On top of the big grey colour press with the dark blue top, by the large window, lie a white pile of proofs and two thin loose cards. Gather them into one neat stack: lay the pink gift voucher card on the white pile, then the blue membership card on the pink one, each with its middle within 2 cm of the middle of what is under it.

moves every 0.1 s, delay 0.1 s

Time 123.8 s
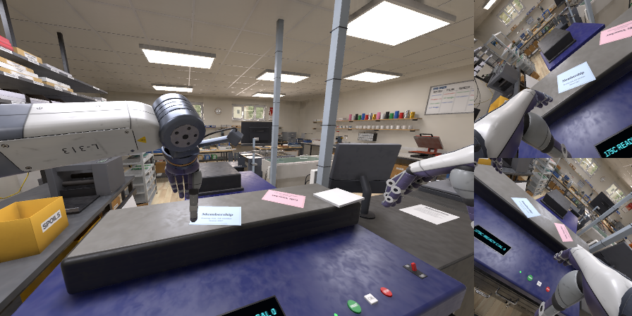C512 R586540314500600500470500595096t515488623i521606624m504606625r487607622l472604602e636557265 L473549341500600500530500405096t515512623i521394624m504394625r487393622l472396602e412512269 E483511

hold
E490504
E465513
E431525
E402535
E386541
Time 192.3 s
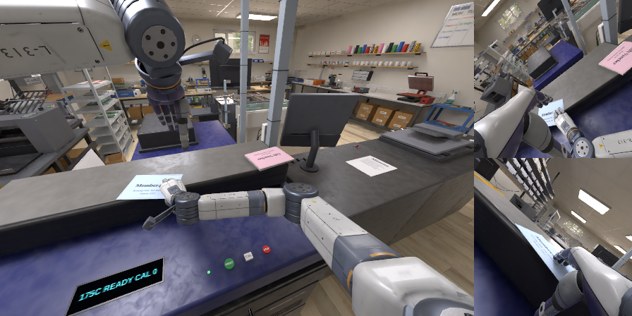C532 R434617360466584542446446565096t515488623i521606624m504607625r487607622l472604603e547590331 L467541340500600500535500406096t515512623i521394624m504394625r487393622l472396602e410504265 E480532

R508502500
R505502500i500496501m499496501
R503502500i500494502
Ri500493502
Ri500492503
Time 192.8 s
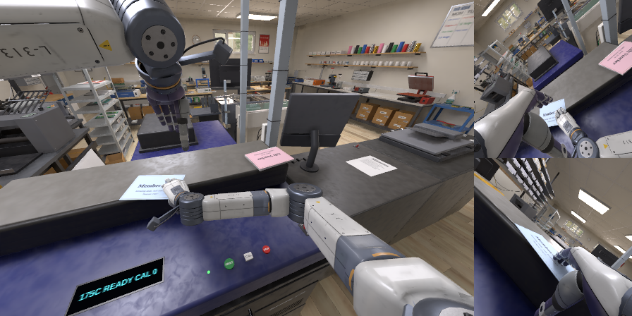C532 R436617360466584542446446565096t515488623i521604624m504606625r487607622l472604603e549590331 L467541340500600500535500406096t515512623i521394624m504394625r487393622l472396602e410504265 E480532

Ri500492502
Ri500491502
Ri499491502
R501501501i499491502m500498500
R501499501i499490502
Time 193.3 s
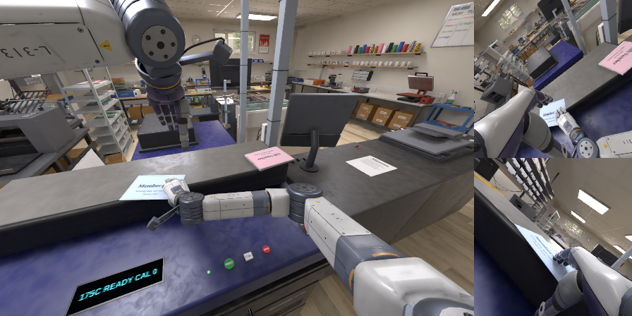C532 R436617360466584542446446565096t515488623i521603625m504605626r487607622l472604603e549590331 L467541340500600500535500406096t515512623i521394624m504394625r487393622l472396602e410504265 E480532

R502496501m500499500
R501494500i500490502m500501500
R501495499500501500500m500502500
R500497498r500499500
R499499496502503501500
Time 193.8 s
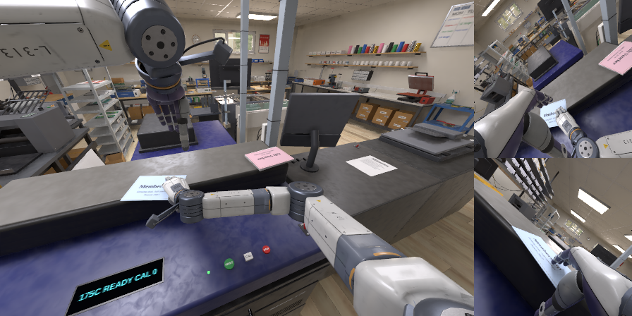C532 R437615360467584542446446565095t515488623i521592627m504605626r487607622l472604603e549589331 L467541340500600500535500406096t515512623i521394624m504394625r487393622l472396602e410504265 E480532

R498499495503505502500i500500501r500496500l500498501
R497499493504507504500t500502501i500509499m500498500r500498500l500499501
R497497492505508504500t500504501i500509498m500496500r500497500l500498501
R496498491506509504500i500505499m501500500
R495498491507509504500t500505501i500503499m500497500r500496500l500497501
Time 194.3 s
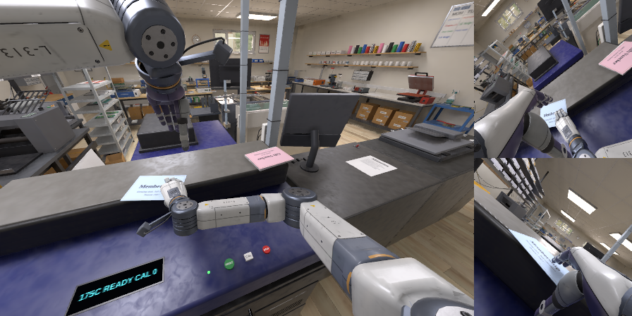C532 R436614357468579553458438567094t515491624i521597627m504603626r487603622l472600605e544594329 L467541340500600500535500406096t515512623i521394624m504394625r487393622l472396602e410504265 E480532

R495499492507509504500t500504501i500505499m500500499e481508494
R494498493507510504500t500508502i500502500m500498500r500497500l500499500e480506494
R493498495508510504500t500503500i500501499m500495500r500497500
R493500496508509503500i500493499r500495500l499499500
R492500497508509502500m500495500l499500500
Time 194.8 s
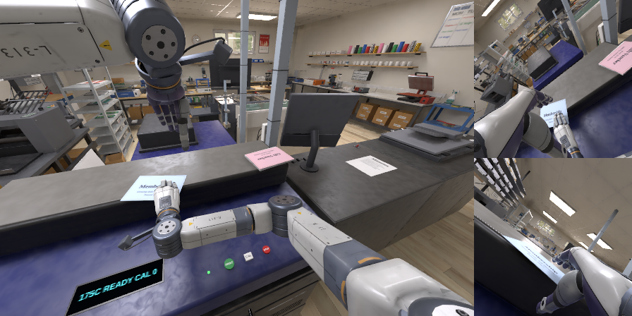C532 R433612354473569568474427563084t515498625i520597627m504598625r487597622l473594607e534598325 L467541340500600500535500406096t515512623i521394624m504394625r487393622l472396602e410504265 E480532

R491499498507509502500t500501499i501495498m500495500r500495500l499498501
R490499499508510503500t500504500m500495500r500495500
R489499499508510502500t500505500i500494500m500495500r500495500l500497501
R489500498508509502500t500505500m500495500r500495500
R489500499508509501500t500510500i500493501m500495500r500495500l500495501
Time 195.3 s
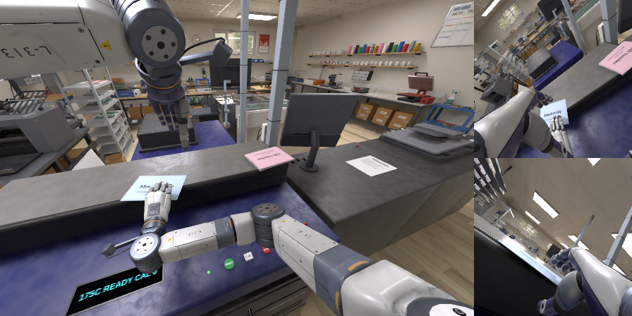C532 R428611354482559579486419557074t515501625i521589625m504592625r487590622l473590609e524600320 L467541340500600500535500406096t515512623i521394624m504394625r487393622l472396602e410504265 E480532

R491500500509509501500t500504500i500495500m500495500r500495500l500496500
R491500501509509501500t500509500i500495500m500495500r500495500l500496500
R493501502509509501500t500503500i500496500m500495500r500495500l500496500
R494501503508509501500t500509500i500495500m500495500r500495500l500495500e479506482
R495501503508509500500t500503500i500495500m500495500r500495500e481506482
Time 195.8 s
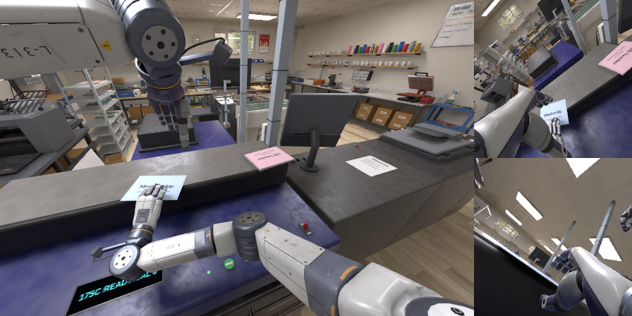C532 R425611355494545589497411545057t515511625i521582625m504584625r487583622l473584609e511601313 L467541340500600500535500406096t515512623i521394624m504394625r487393622l472396602e410504265 E480532

R495502503508508500500t500504500i500495500m500495500r500495500l500496500
R496500504507506500500t500503500i500496500m500495500r500495500l500497500
R497500504505505499500t500504500i500497500m500495500r500496500l500497500
R498500502503503499500t500504500i500498500m500496500
R499500501502502500500i500497500m500499500
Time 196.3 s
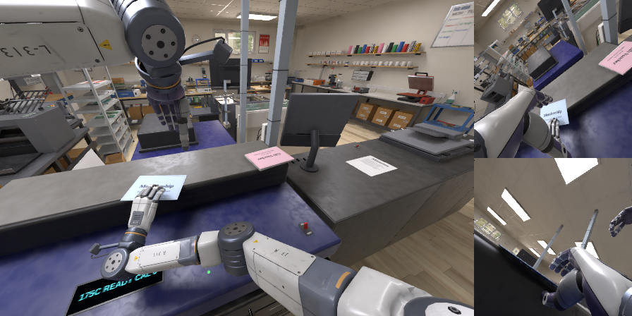C532 R423611357506534594501406534044t515517625i521575625m504577625r487576622l473578609e502602305 L467541340500600500535500406096t515512623i521394624m504394625r487393622l472396602e410504265 E480532

R500500500i500499500m500498500
Rm500499500
Ri500501500
hold
Rt500501500i500499500r500497500l500497500
R500501500t500505499i500497499m500498499
Rt500505500i500495500m500495500r500495500l500496500
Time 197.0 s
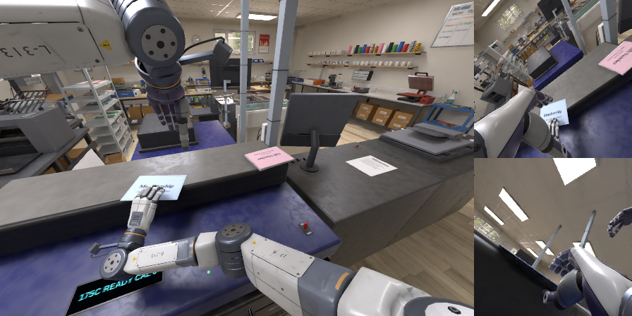C532 R423611357507533594502406533040t515519625i521574625m504575625r487574622l473576609e501602304 L467541340500600500535500406096t515512623i521394624m504394625r487393622l472396602e410504265 E480532

R501501500t500505500r500496500l500496500
R501500500500500501500t500504500i500497500m500496500r500495500l500495500
R501501499t500504500i500496500m500495500r500496500l500495500
Ri500498500m500499500l500497500
R500501499t500502500i500497500m500497500
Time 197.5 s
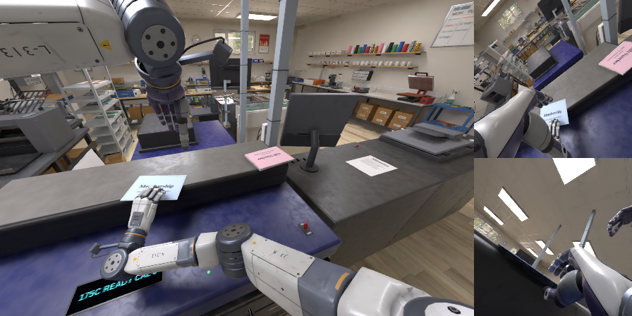C532 R423611357507533594502406533028t515526624i521568625m504569625r487568622l473570609e501602304 L467541340500600500535500406096t515512623i521394624m504394625r487393622l472396602e410504265 E480532

Rt500504499m500499500r500495500l500495500
Rt500504500i500496500m500495500
Rt500504500i500496500m500495500r500495500l500495500
Ri500496500m500495500r500495500l500495500
Rt500503500i500495500m500495500r500495500l500495500
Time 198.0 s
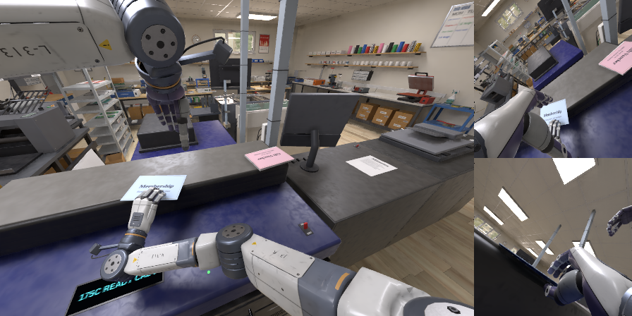C532 R423611356507533594502406533018t515531624i521564625m504564625r487562622l472564609e501602304 L467541340500600500535500406096t515512623i521394624m504394625r487393622l472396602e410504265 E480532

Rt500504500i500496500m500495500r500495500l500495500
Ri500495500m500495500r500494500l500494500
Rt500504500i500495500m500495500r500494500l500494500
Rt500504500i500495500m500495500r500495500l500495500
Rt499504500i500495500m500495500
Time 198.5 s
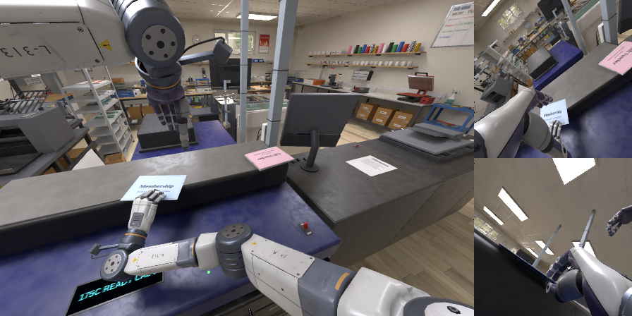C532 R423611356507533594502406533005t516536624i521556625m504555625r487553622l472555609e501602304 L467541340500600500535500406096t515512623i521394624m504394625r487393622l472396602e410504265 E480532

Rt499504500i500495500m500496500
Rt500501500i500499500m500499500r500496499l500497500
Rt501507497i500497498m500499498
Rt502512495i500495497m500497497r500497500
Rt502515494i499494497r501498499
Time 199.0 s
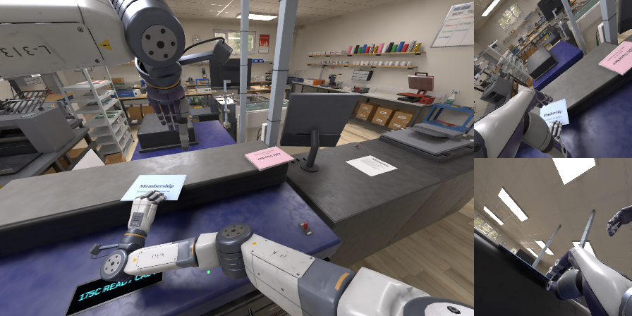C532 R423611356507533594502406533001t515537625i521553626m504553626r487550622l472551610e501602304 L467541340500600500535500406096t515512623i521394624m504394625r487393622l472396602e410504265 E480532

Rm500497499r501497499
hold
hold
R500499500
R500498500
R499496500
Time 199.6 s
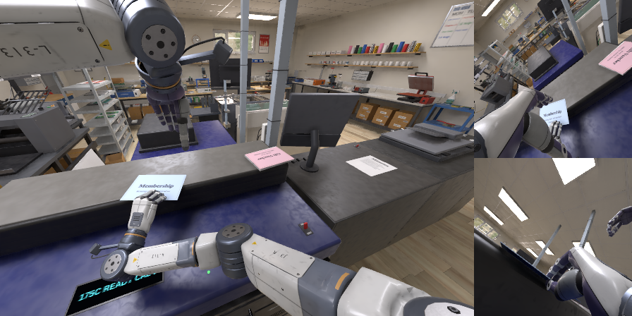C532 R423611356507533594502406533000t515539624i520552625m504552625r487550622l472550609e501602304 L467541340500600500535500406096t515512623i521394624m504394625r487393622l472396602e410504265 E480532

R499494500
R500492500
R501490500
R501489500t501512496i500494498
R500488500
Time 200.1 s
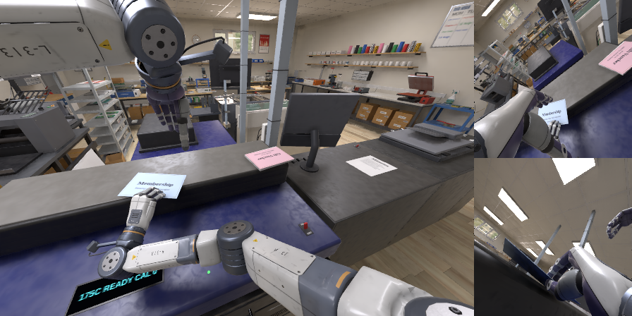C532 R423607356507533594502406533000t516539623i520552625m504552625r487549622l472550609e501601306 L467541340500600500535500406096t515512623i521394624m504394625r487393622l472396602e410504265 E480532

R500488500
R500488499501500500500
R501489499
R502489500501500500500
R504489501502499499500
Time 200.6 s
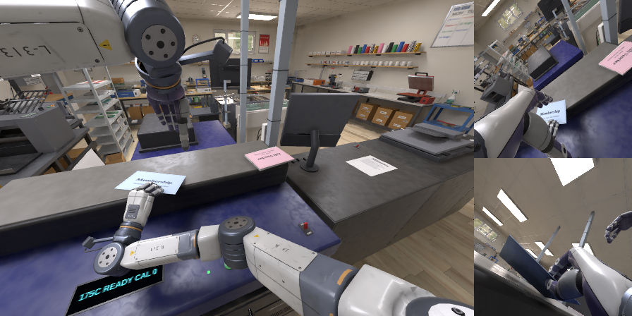C532 R423601356507532594502405532000t516540623i521553625m504552625r488549622l472550609e502599308 L467541340500600500535500406096t515512623i521394624m504394625r487393622l472396602e410504265 E480532

R505489502503499498500
R506489502503499497500
R507490502503499497500i500492497r500497498
R508491503503499497500e511500508
R507492503504499497500e511502506
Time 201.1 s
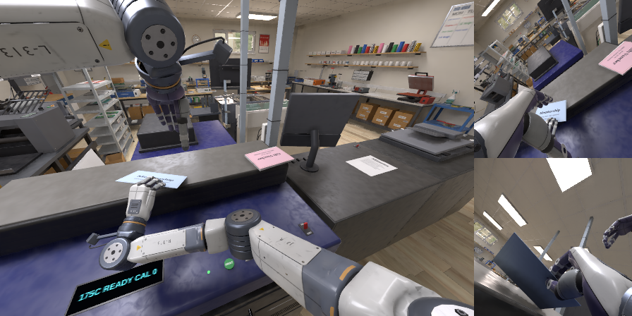C532 R427595357506527596497404527000t516541623i521553625m504551625r487548621l472550609e507598313 L467541340500600500535500406096t515512623i521394624m504394625r487393622l472396602e410504265 E480532

R506493503504499497500e510502505
R505495502503499498500
R504497501502499499500
R503498500
R501499501501500499500
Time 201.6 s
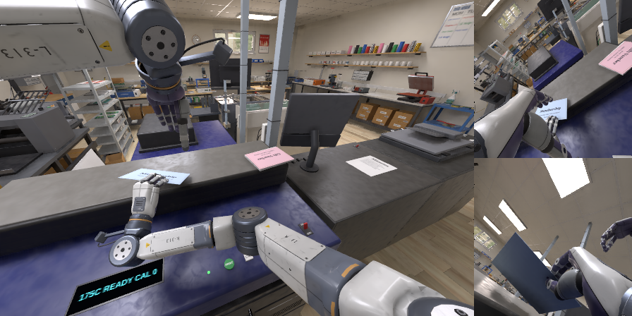C532 R429593358505522597493403522000t516541623i522553625m504551625r487548621l472550609e510598315 L467541340500600500535500406096t515512623i521394624m504394625r487393622l472396602e410504265 E480532

hold
R500500500
hold
hold
R503499501
R506499502
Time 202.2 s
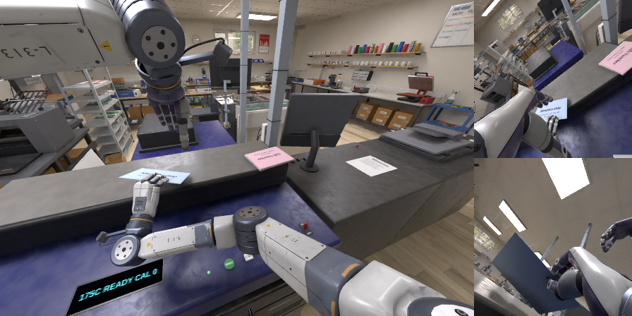C532 R429593358505522598493403522000t516541623i522553625m504551625r487548621l472550609e511598315 L467541340500600500535500406096t515512623i521394624m504394625r487393622l472396602e410504265 E480532

R510499504500499500500
R514499505500498500500
R520498508500498499500
R524498510501498499500t499510496i499491496
R529498511501497499500e533497516
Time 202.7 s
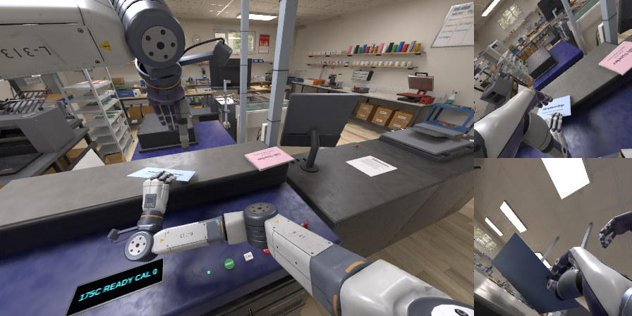C532 R438592362503521598491403521000t516540623i521553625m504551625r487548621l472550609e521599320 L467541340500600500535500406096t515512623i521394624m504394625r487393622l472396602e410504265 E480532

R531498510501497499500e535495516
R531497511501497499500
R529498512501497500500
R529497513501497500500
R530498513e535494508
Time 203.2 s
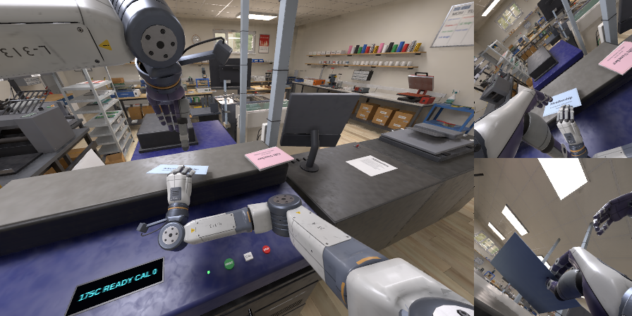C532 R453590368497520598489403519000t516540623i521553625m504551625r487548621l472550609e540597327 L467541340500600500535500406096t515512623i521394624m504394625r487393622l472396602e410504265 E480532

R531498513501498499500e536492507
R531499513501497499500e537492505
R532499512500497499500e537493503
R532500511500497499500e537493501
R532500512501497500500e537494499
